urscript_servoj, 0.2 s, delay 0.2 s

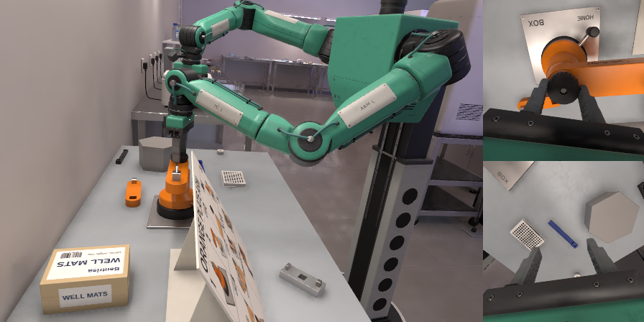R joints 109 42 -119 96 -77 73 -2, 623 -254 298, 0 0 -100, 77 -64 0, 70. L joints 53 -1 -38 67 31 -109 12, 690 24 185, 0 -1 -100, 43 91 -1, 46. Torso joints 756. Base. Camera 818 959 515, -30 -89 -34, -95 29 9
servoj([1.9096, 0.7354, -2.0725, 1.6717, -1.3455, 1.2778, -0.0358]) # right
rq_move(92) # right
servoj([0.9169, -0.0098, -0.6613, 1.1727, 0.5446, -1.9089, 0.2148]) # left
rq_move(148) # left
set_torso([0.756])
set_base([0.000, 0.000, 0.0000])

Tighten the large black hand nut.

servoj([1.9099, 0.7366, -2.0726, 1.6726, -1.3457, 1.2776, -0.0360]) # right
servoj([0.9298, 0.0027, -0.6913, 1.1695, 0.5797, -1.9001, 0.0764]) # left
rq_move(159) # left
set_base([0.000, 0.000, -0.0003])
